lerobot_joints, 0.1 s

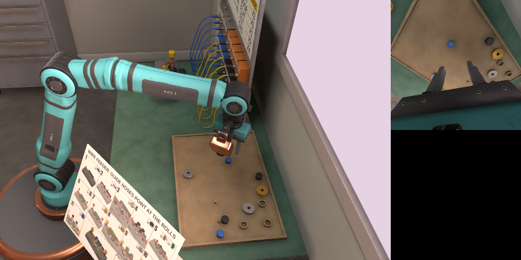R joints 37 15 80 0 85 106, 659 -450 135, 0 1 -100, 61 -79 -1, 52. Base. Camera 192 -1101 1018, 32 63 -71, 90 -44 2
{"j1.pos": 37.0, "j2.pos": 14.8, "j3.pos": 79.9, "j4.pos": 0.4, "j5.pos": 85.3, "j6.pos": 105.6, "grip.pos": 47, "forward.pos": 0.0, "left.pos": 0.0, "turn_left.pos": 0.0}

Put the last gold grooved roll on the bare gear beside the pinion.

{"j1.pos": 39.3, "j2.pos": 20.6, "j3.pos": 71.8, "j4.pos": 0.2, "j5.pos": 87.1, "j6.pos": 114.8, "grip.pos": 47, "forward.pos": 0.0, "left.pos": 0.1, "turn_left.pos": 0.0}
